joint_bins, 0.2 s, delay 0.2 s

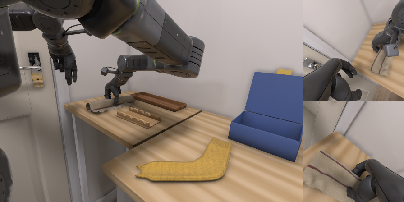R joints 56 53 -65 84 74 -46 -6, 549 -281 14, 0 0 -100, 84 54 0, 22, tips 16 29 123, 23 66 125, 6 66 123, -9 41 62, -21 39 56. L joints 85 -4 -88 94 47 -98 96, 428 -133 151, 0 0 -100, -100 -4 0, 38, tips 15 -21 124, 24 -74 126, 6 -73 126, -10 -40 66, -22 -39 59. Torso joints 327. Base. Camera -242 -285 273, 93 -22 -30, -22 -97 3

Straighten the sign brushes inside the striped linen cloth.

128 128 128 128 128 128 128 13 128 130 127 128 127 128 127 126 128 128 128 127 128 128 127 128 128 128 128 128 128 128 101 128 128 128 128 128 128 128 128 128 128 128 128 128 128 128 128 128 128 128
